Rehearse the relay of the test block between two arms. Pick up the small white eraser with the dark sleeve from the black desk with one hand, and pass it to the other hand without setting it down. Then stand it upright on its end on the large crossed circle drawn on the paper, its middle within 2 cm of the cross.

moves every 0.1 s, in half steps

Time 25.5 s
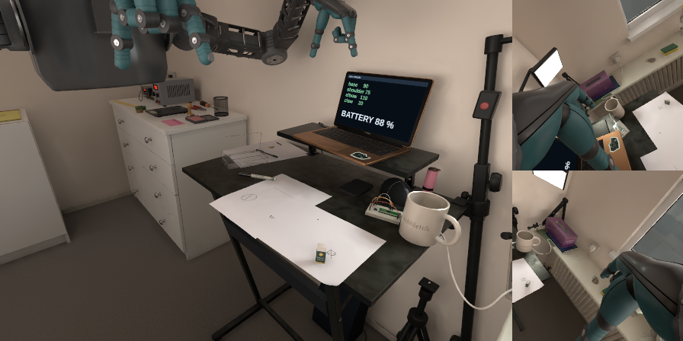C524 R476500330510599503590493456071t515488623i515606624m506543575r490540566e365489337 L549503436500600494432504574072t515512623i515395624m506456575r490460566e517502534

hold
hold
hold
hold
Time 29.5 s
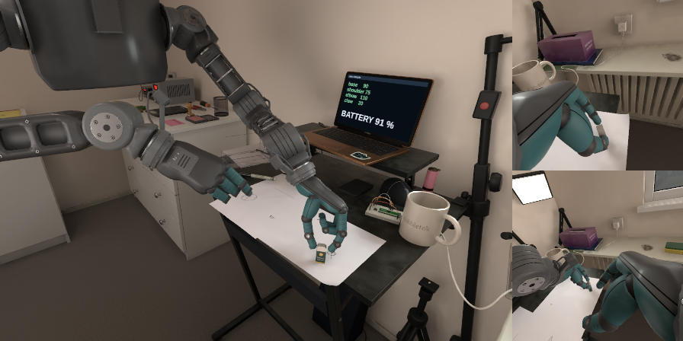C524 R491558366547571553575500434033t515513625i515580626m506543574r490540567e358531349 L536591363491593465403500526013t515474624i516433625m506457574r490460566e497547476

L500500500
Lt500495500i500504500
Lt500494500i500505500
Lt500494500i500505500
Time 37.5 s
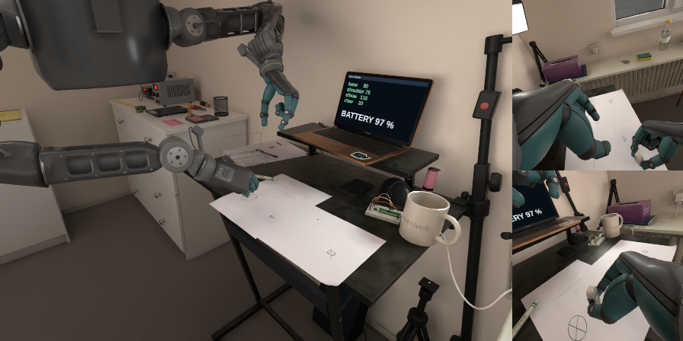C524 R495585416529571564591499459005t515532624i515561626m507545563r490542556e373544364 L512544427477593473425500567023t515480624i515426625m507457574r490460566e512477543

R468536522500482502500 L488484526e476428509
R487532508502488502500
R498518502502494500500
hold
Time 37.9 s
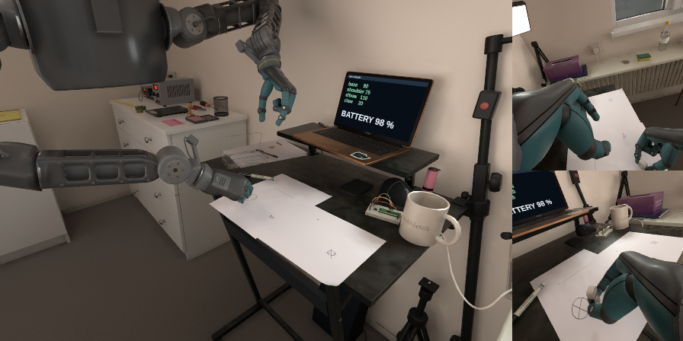C524 R491591418524571567594500466005t515532624i515561626m507545563r490542556e373542362 L511543429476593473425500567023t515480624i515426625m507457574r490460566e509467544

hold
R502498498
R504500503
R508504515
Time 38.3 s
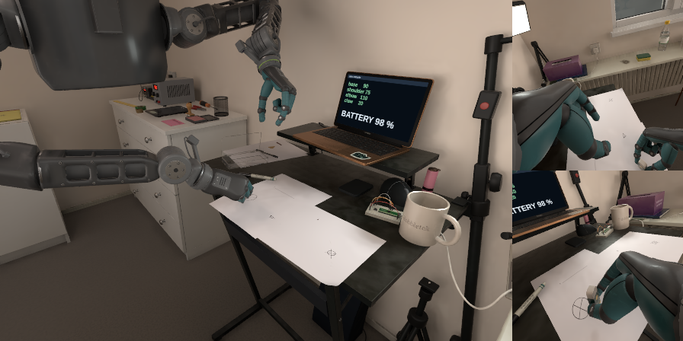C524 R492591419524571567594500466005t515532624i515561626m507545563r490542556e373542362 L511543429476593473425500567023t515480624i515426625m507457574r490460566e509467544

R512508528
R515508535
R513510532t501512497i502486495r500501500
R510514526
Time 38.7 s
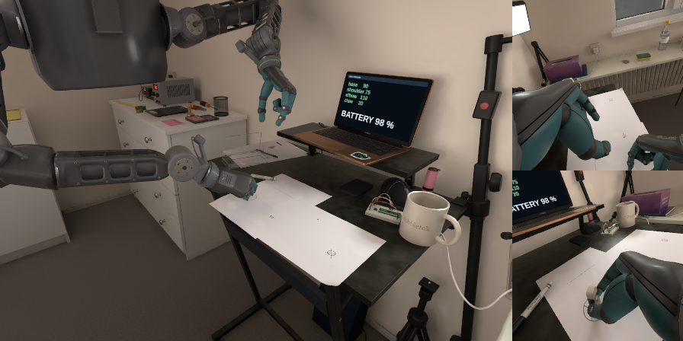C524 R495592425524571567594500466005t515532624i515561625m507545563r490543555e377545366 L511543429476593473425500567023t515480624i515426625m507457574r490460566e509468544

R507516517
R503516509
R500512502
R500506500
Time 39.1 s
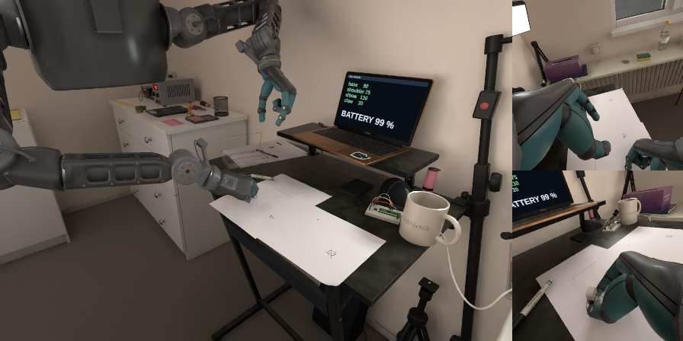C524 R495596427524571567594500466006t515532624i516560625m507545563r490543555e378546369 L511543429476593473425500567023t515480624i515426625m507457574r490460566e509468544

hold
hold
Rt502514496i502487496
Rt501509498i501492498
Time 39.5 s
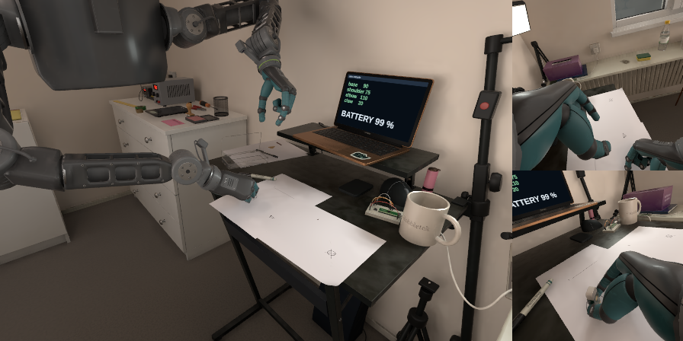C524 R495596427524571567594500466006t515532624i515561625m507545563r490543555e378546369 L511543429476593473425500567023t515480624i515426625m507457574r490460566e509468544

Rt500501500i500499500
Rt500498500i500501500
Rt500496500i500503500
Rt500492499i500507499m500500502r500499502
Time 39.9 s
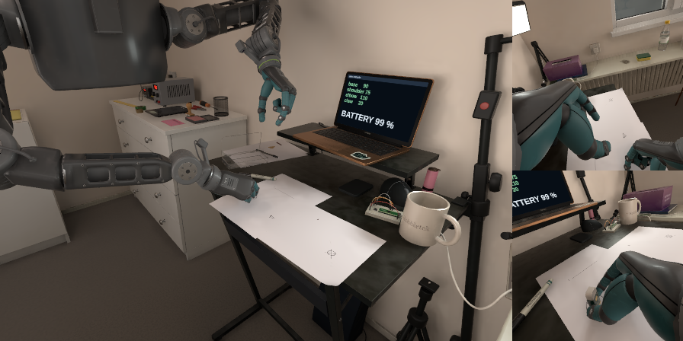C524 R496596427524571567594500466011t515528625i515563626m507545563r490543556e378546369 L511543429476593473425500567023t515480624i515426625m507457574r490460566e509467544

Rt501485499i500515499r500499505
Rt500489500m500499507r500499505
Ri500508500m499498508r500499505
Rm499499507r500499505
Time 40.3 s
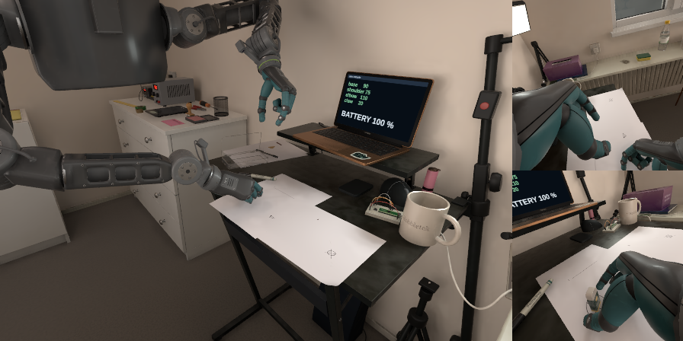C524 R496596427524571567594500466029t515516624i515577625m506543571r490542562e378546369 L511543429476593473425500567023t515480624i515426625m507457574r490460566e509467544

Rm500500504r500499504
R497494493r500499503
R493480481
R489462468m500500501
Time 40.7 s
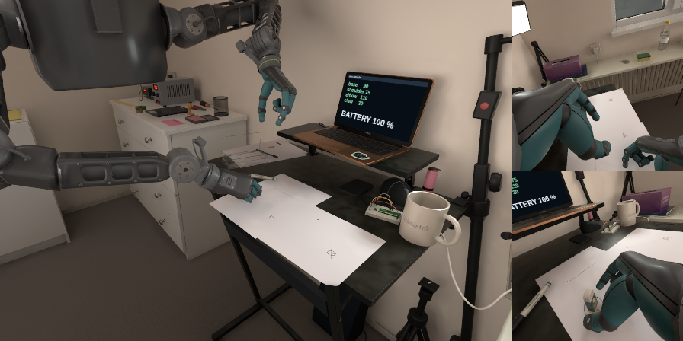C524 R495593425524571566594500466029t515516624i515578625m507543574r490540566e377546367 L511543429476593473425500567023t515480624i515426625m507457574r490460566e509467544

R486444457
R486430457
R487422464
R490420472
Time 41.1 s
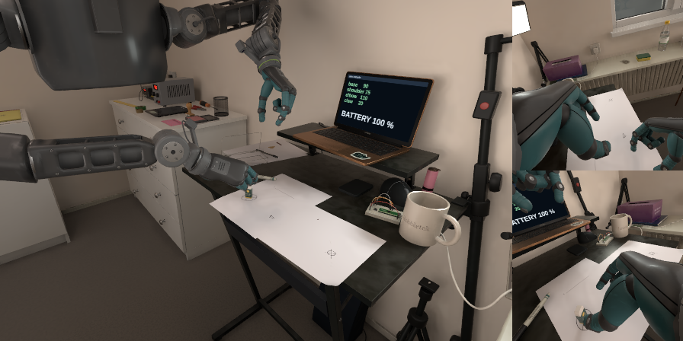C524 R492578416524571566594500466029t515516624i515578625m507543574r490540566e373539359 L511543429476593473425500567023t515480624i515426625m507457574r490460566e509467544

R493428479
R496448483
R497474491
hold
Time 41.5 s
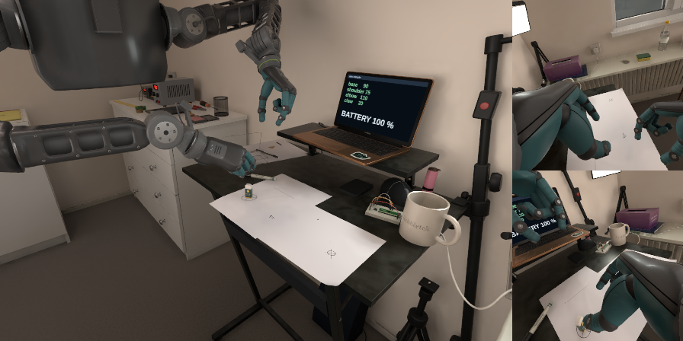C524 R491569414524571566594500466029t515516624i515578625m507543574r490540566e372534354 L511543429476593473425500567023t515480624i515426625m507457574r490460566e509467544

R500500502
hold
hold
hold
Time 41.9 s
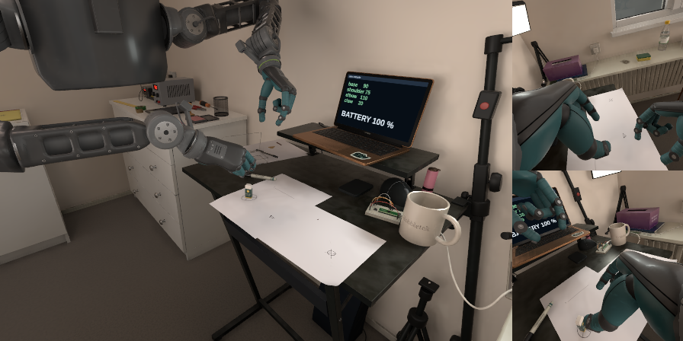C524 R491569414524571567594500466029t515516624i515578625m507543574r490540566e372534354 L511543429476593473425500567023t515480624i515426625m507457574r490460566e509467544

hold
hold
hold
hold
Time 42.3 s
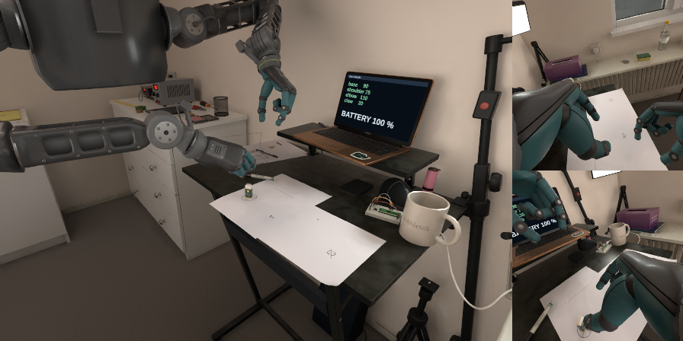C524 R491569414524571567594500466029t515516624i515578625m507543574r490540566e372534354 L511543429476593473425500567023t515480624i515426625m507457574r490460566e509468544

done
